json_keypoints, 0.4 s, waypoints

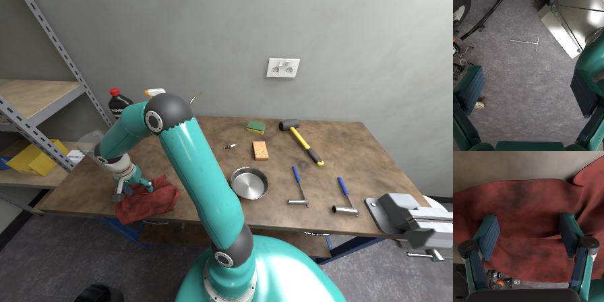R 436 -385 10, 0 -1 -100, -98 -22 0, 70. L 400 220 197, 0 0 -100, -71 -71 0, 96. Camera 66 -80 595, 5 -68 -73, -100 -7 0
{"right": {"points": [436.7, -384.6, 130.3, 480.5, -375.5, 10.2, 392.5, -395.1, 10.5]}, "left": {"points": [399.2, 220.4, 316.6, 358.7, 179.1, 196.6, 440.5, 261.3, 196.7]}}

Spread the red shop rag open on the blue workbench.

{"right": {"points": [439.3, -333.6, 128.2, 483.8, -331.4, 8.1, 394.0, -336.5, 8.4]}, "left": {"points": [399.5, 220.1, 316.7, 358.8, 178.8, 196.7, 440.7, 261.0, 196.8]}}
